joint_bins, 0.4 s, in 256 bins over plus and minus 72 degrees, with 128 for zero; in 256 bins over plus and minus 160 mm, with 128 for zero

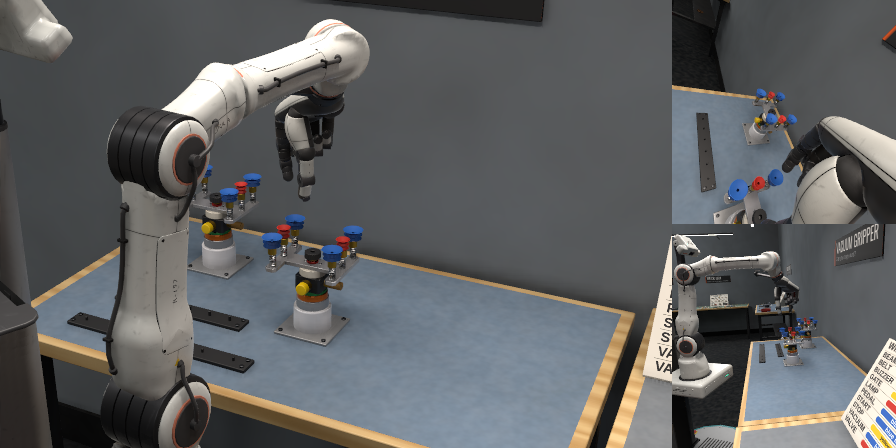R joints -18 0 90 7 82 -80, 511 267 309, -2 0 -100, 36 93 -1, 47, tips 21 19 177, 21 114 178, 9 62 105, -14 57 94, -30 56 85. Torso joints 405. Camera -455 -955 917, 60 69 -41, 76 -65 1

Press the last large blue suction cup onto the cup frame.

134 114 135 124 132 132 103 128 124 128 128 132 128 128 128 128 128 128 128 128 128 128 128
